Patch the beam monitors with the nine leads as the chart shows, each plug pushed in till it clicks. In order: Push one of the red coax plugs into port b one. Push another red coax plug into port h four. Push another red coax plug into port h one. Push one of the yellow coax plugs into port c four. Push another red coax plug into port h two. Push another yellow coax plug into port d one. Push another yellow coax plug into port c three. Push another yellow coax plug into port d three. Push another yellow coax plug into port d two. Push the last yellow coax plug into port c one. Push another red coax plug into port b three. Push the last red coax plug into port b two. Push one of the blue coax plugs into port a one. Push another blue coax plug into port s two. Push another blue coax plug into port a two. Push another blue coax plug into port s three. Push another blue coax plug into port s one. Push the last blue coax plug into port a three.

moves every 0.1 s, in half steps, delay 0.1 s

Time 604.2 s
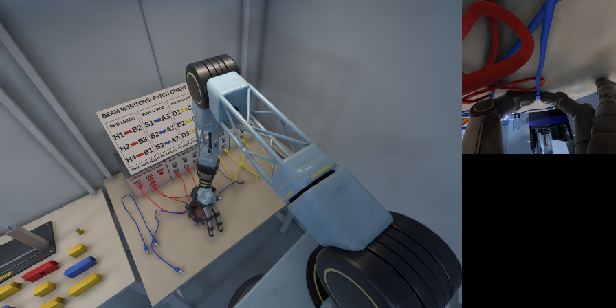C549 R461735357478576439584483449006t500482658i530611668m500512661r470601673e490569376

Rt500515492i500492505m500476484r500497501
Rt500516491m500475483r500497501
hold
Rt500517490i500492505m500473481r500498501
Ri500499501r500502499
Ri500514489r500514492
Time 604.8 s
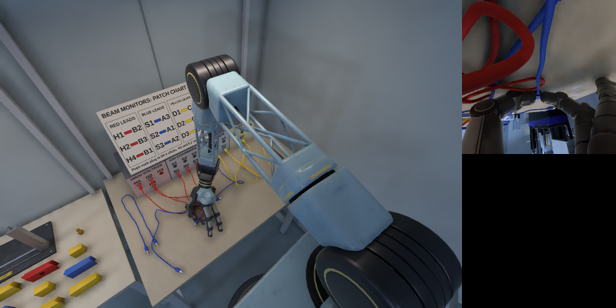C549 R461735357478576439584483449006t500483658i530611668m500512661r470597675e490569376

Rr500515491
Ri500514489r500515491
Ri500510491r500514490
Ri500504496r500512491
Ri500500499r500510492
